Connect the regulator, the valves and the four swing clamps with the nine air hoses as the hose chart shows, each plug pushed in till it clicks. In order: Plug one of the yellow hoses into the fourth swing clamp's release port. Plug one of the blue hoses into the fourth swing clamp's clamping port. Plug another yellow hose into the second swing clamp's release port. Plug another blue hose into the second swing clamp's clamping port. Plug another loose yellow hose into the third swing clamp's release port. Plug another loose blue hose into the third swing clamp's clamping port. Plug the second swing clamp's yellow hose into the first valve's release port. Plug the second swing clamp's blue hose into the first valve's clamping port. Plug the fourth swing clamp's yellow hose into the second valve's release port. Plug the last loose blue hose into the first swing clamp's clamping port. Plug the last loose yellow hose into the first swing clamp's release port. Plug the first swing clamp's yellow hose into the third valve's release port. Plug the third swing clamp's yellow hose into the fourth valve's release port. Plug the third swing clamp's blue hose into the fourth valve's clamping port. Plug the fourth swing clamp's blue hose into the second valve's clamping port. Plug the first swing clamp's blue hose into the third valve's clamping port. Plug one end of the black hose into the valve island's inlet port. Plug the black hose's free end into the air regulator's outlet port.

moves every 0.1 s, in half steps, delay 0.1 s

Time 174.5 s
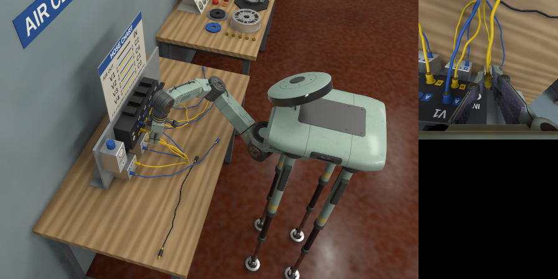C549 R449825524478598500500500400015e513805587

R524462599500514500500e550492544
R524470599500514500500e550498544
R525486601502514499500e549508547
R524504599502514499500e551516549
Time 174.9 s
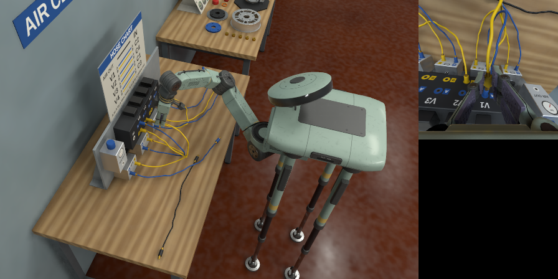C549 R455818546478598502489499401015e524804597

R522528595502514499500e551528551
R520548589502512499500e549538553
R508560581502510499500e551526543
R493564573500508500500e549514531
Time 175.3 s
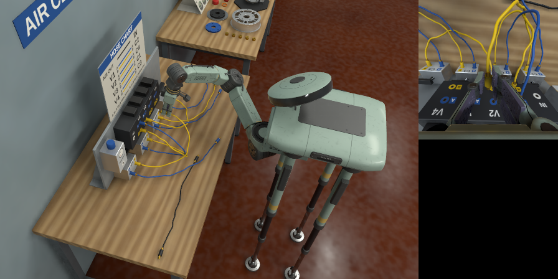C549 R460825566479598504480500402015e535810608

R478554554500506500500e523514517
R469542538e499518508
R472528522
R481516512
